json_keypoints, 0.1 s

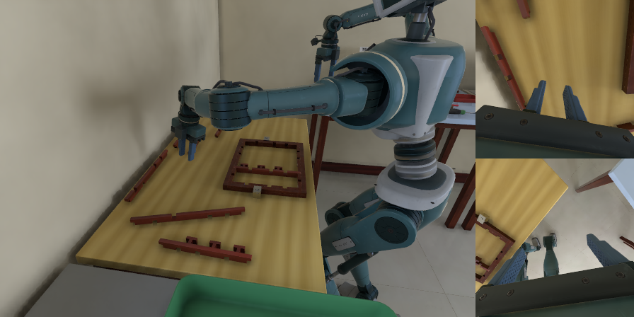R 400 -249 249, 0 0 -100, 0 -100 0, 110. L 505 422 84, 13 9 -99, -98 -16 -14, 32. Base. Camera -206 881 548, 61 -61 -50, -70 -71 0
{"right": {"points": [400.2, -249.0, 368.9, 400.3, -183.9, 249.0, 400.2, -313.9, 248.9]}, "left": {"points": [489.4, 411.4, 202.2, 479.7, 417.9, 80.0, 530.4, 426.5, 87.5]}, "base": [0.0, 0.0, 0.000]}

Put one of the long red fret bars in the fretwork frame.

{"left": {"points": [510.4, 435.5, 202.4, 504.1, 440.5, 79.9, 552.7, 456.4, 89.0]}, "base": [-0.2, 0.0, 0.000]}
